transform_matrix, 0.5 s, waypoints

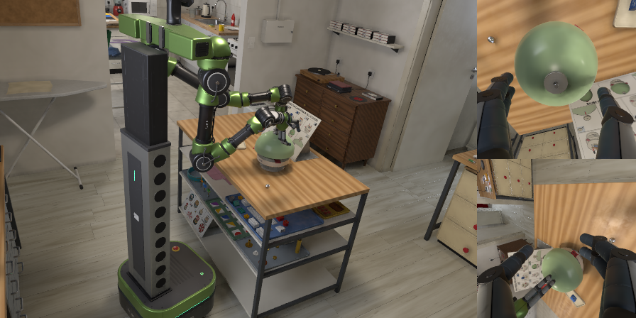R 499 -361 329, 62 -12 -78, -78 0 -62, 72, tips 0 -45 146, 12 44 147, -12 44 147. L 661 -121 252, 0 0 -100, 64 77 0, 126, tips 0 75 146, 12 -73 147, -12 -74 147. Base. Camera -919 -1412 1093, 63 62 -47, 73 -67 9
right matrix: -0.074 -0.785 0.615 0.499 -0.992 -0.003 -0.122 -0.361 0.098 -0.620 -0.779 0.329; gripper: 0.072; thumb: 0.000 -0.045 0.146; index: 0.012 0.044 0.147; middle: -0.012 0.044 0.147
left matrix: -0.771 0.636 -0.003 0.661 0.636 0.771 0.002 -0.121 0.004 0.000 -1.000 0.252; gripper: 0.126; thumb: 0.000 0.075 0.146; index: 0.012 -0.073 0.147; middle: -0.012 -0.074 0.147
base: 0.000 0.000 0.000

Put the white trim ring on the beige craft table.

right thumb: 0.000 -0.046 0.146
left matrix: -0.771 0.636 -0.003 0.661 0.636 0.771 0.002 -0.122 0.004 0.000 -1.000 0.246; gripper: 0.101; thumb: 0.000 0.058 0.145; index: 0.012 -0.056 0.146; middle: -0.012 -0.056 0.146
